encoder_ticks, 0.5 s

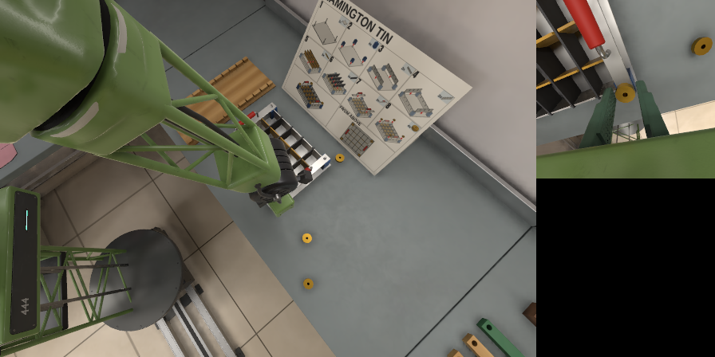R joints 0 47 113 0 20 164, 796 4 917, 0 0 -100, 27 -96 0, 31. Torso joints 755. Base. Camera 781 -144 1556, 3 32 -95, 95 -30 -7
2045,2579,3337,2053,2275,3916,31,755,0,0,2048

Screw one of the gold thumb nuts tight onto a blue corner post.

2043,2581,3335,2039,2278,3509,31,755,0,0,2048
